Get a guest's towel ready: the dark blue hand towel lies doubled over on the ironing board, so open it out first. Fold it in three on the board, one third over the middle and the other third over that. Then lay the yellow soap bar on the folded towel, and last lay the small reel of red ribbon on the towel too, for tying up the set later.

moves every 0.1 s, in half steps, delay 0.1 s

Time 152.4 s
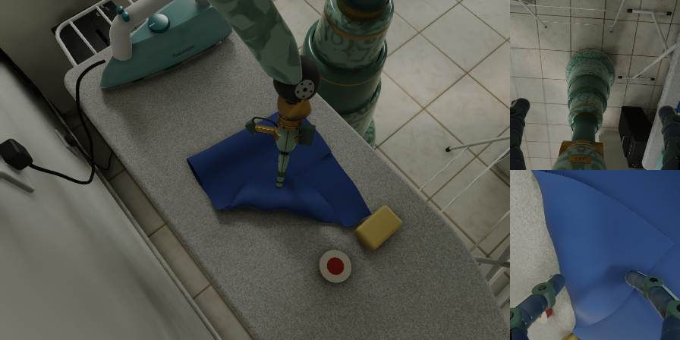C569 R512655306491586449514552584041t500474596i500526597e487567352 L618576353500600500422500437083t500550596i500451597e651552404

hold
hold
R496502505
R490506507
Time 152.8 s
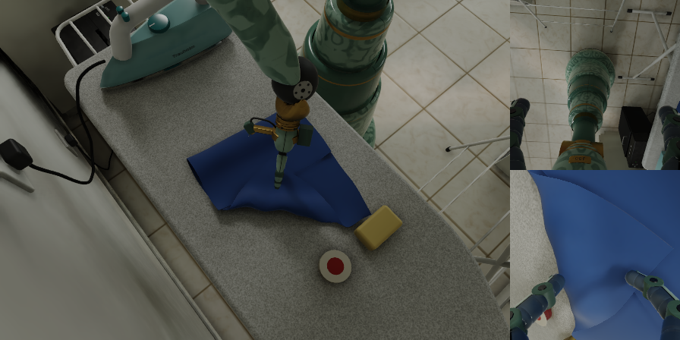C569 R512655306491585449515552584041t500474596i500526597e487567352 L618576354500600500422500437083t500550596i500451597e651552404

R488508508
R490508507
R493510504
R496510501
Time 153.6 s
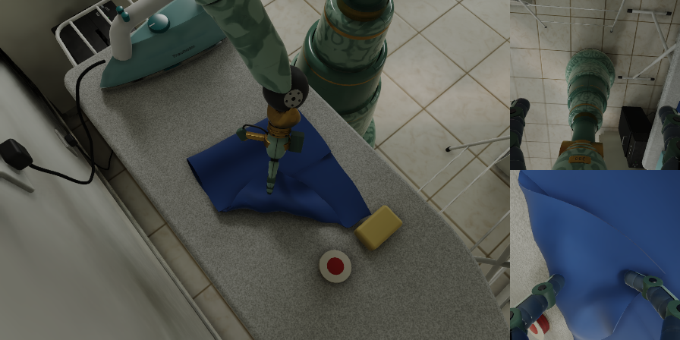C569 R509658304491586449515552584040t500474596i500525596e487569351 L618576354500600500422500437083t500550596i500451597e651552404

R497500471
R497500471
R497500471
R496500472i500502501
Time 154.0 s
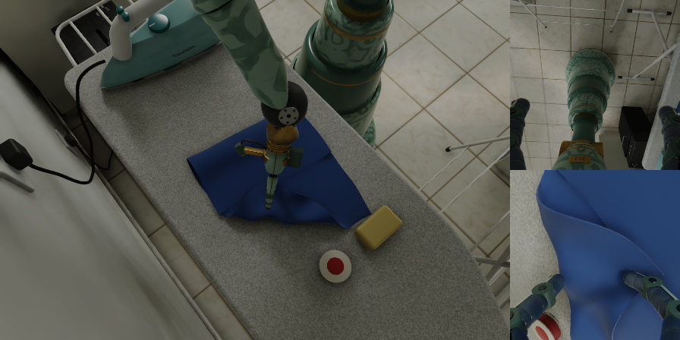C569 R508658297491586449514552584039t500474596i500524596e487572350 L618576354500600500422500437083t500550596i500451597e651552404

R497500473
R497500478
R500500488i500502501
R499500496
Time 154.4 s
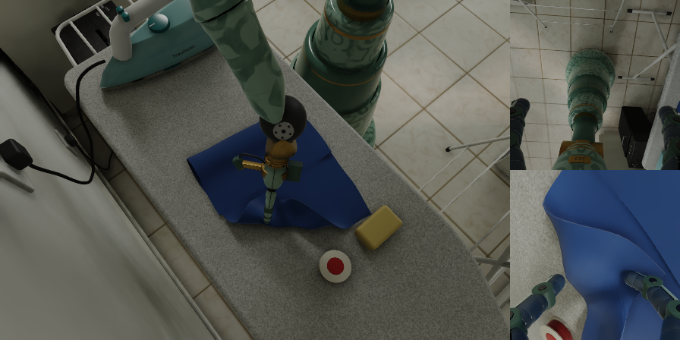C569 R508658292491586449515552584040t500474596i500525596e488574349 L618576354500600500422500437083t500550596i500451597e651552404

hold
hold
hold
hold
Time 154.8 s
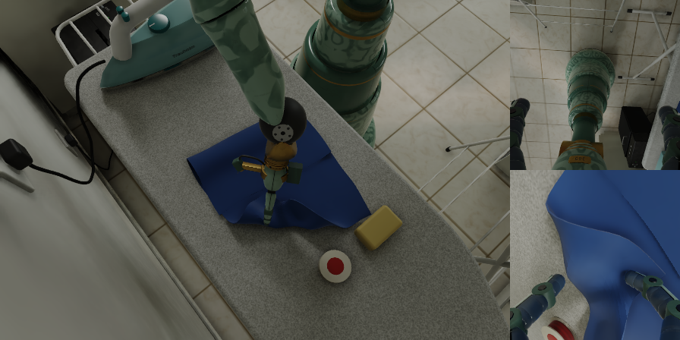C569 R508658292491586449514552584040t500474596i500525596e488574349 L618576354500600500422500437083t500550596i500451597e651552404

R499502491497500499500i500503501
R498502479
R499502472497500502500
R495502467497500502500i500503502
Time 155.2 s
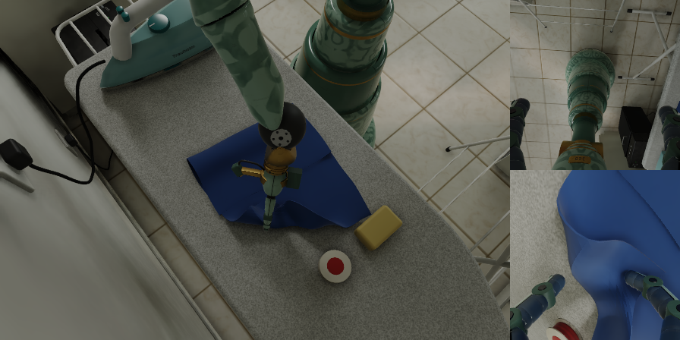C569 R507658288491585448514553584040t500474596i500525596e489577349 L618576354500600500422500437083t500550596i500451597e651552404

R496502464496500501500
R496502464
R496504464496500501500
R495504463
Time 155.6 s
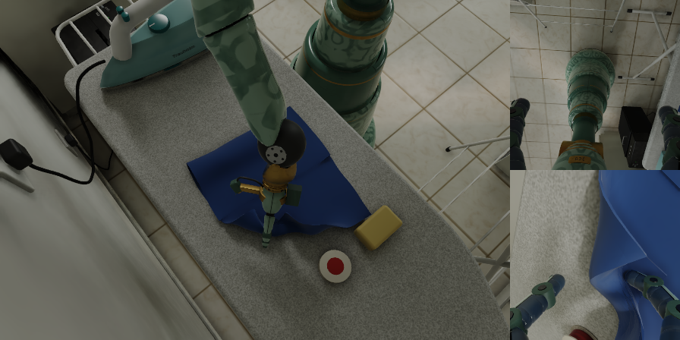C569 R507658281491584446514554583041t500474596i500526597e490581348 L618576354500600500422500437083t500550596i500451597e651552404

R495504463496500501500
R495504463496500501500i500502501
R496504464494500502500
R496500469
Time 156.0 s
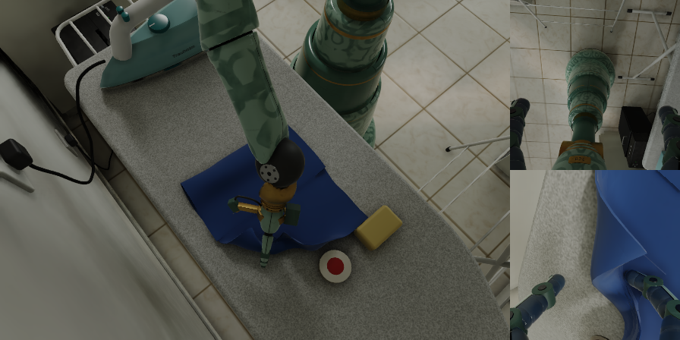C569 R506658273491583445514556582040t500474596i500525597e493586346 L618576354500600500422500437083t500550596i500451597e651552404

R500486478
R505472485498498501500
R514462493502492503500i500499500
R521462503508486504500i500498499
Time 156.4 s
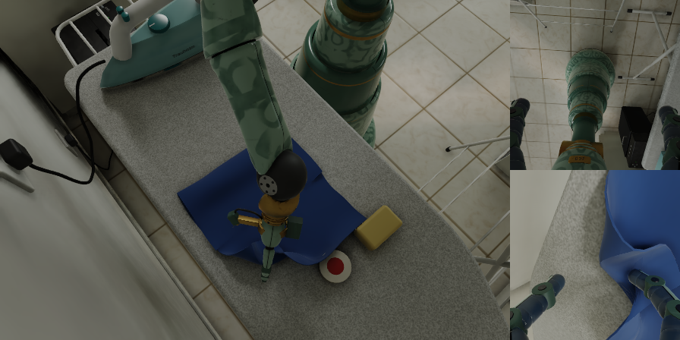C569 R507654269491583445511556582043t500474596i500528598e494586345 L618576353500600500422500437083t500550596i500451597e651552404

R523466506512480507500
R524472508515478509500
R527474509515478509500i500499500
R524478508513478508500
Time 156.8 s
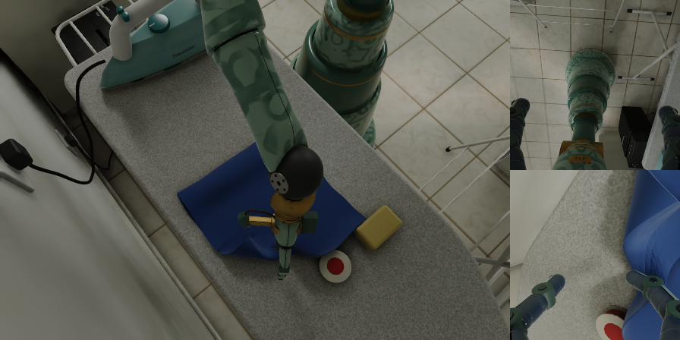C569 R513647270494588453495547588041t500474596i500526597e494584345 L618576353500600500422500437083t500550596i500451597e651552404

R514486507508486504500
hold
hold
hold
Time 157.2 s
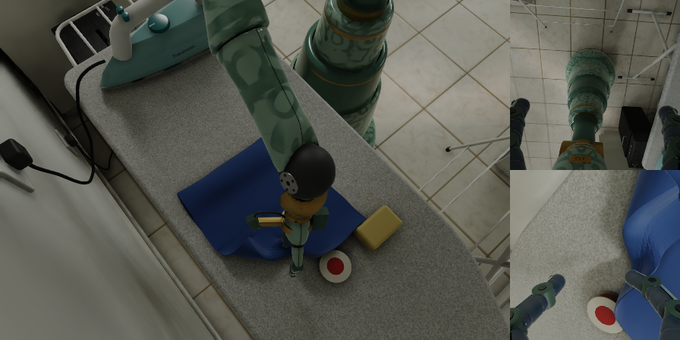C569 R514646270495589455488544589040t500474596i500525597e494583344 L618576354500600500422500437083t500550596i500451597e651552404

L501500504
L501506504
R499496503e499508498 L501514504e498522494
Re497514499 L501520502e499534491
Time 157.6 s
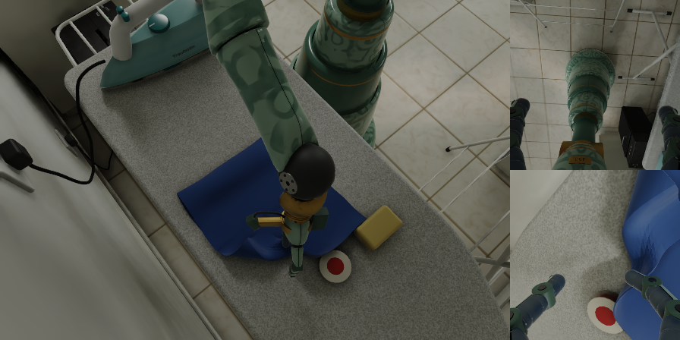C569 R514646270495589455488544589040t500474596i500525597e494584344 L618577354500600500422500437083t500550596i500451597e651554404

Re497518502 L501526502e499536491
Re497518502 L501530504e501536494
Re496520501 L501536504e501542494
Re494522502 L501538504e500544493
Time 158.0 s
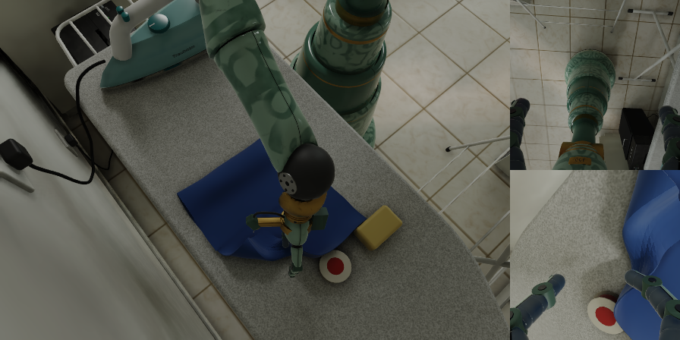C569 R514646270495589455488544589040t500474596i500525597e492587345 L618584353500600500422500437083t500550596i500451597e652562403

Re495526503 L499538503e500546493
Re495526503 L499536503e500544493
Re497526502 L501534504e500542493
R501498504e498524501 L501530504e501538494
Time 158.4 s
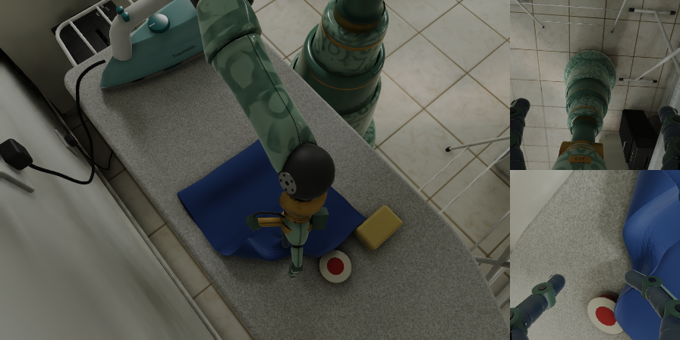C569 R514646270495589455488544589040t500474596i500525597e491592346 L618593353500600500422500437083t500550596i500451597e652572402

Re500522500 L501526504e500532493
Re500518500 L501522504e499526496
L501514504e499520496
R499500503 L499506503
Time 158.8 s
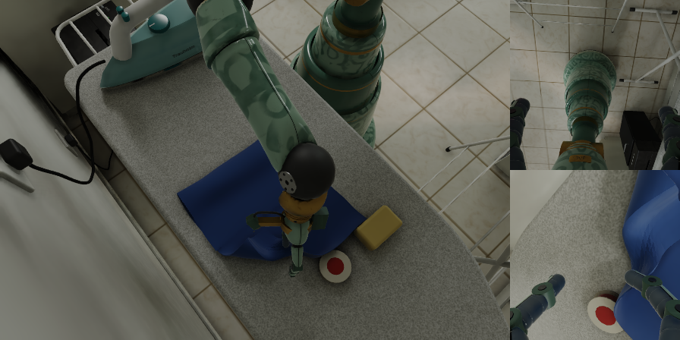C569 R514646271495589455488544589040t500474596i500525597e490595347 L618598354500600500422500437083t500550596i500451597e653577401

L498502504
hold
L501500504
hold
